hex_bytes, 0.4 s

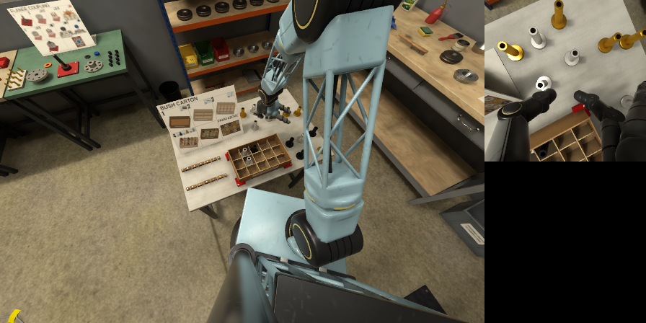R 144 749 647, 10 95 30, 99 -6 -14, 32, tips 0 -29 175, 30 125 157, 0 26 178, -30 125 156. Base. Head 13 65. Camera 887, 0 90 43, 100 0 0

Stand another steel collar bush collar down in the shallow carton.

B3A8F09A97399359F8C9D800800800800800800800800800800800800800800800800800
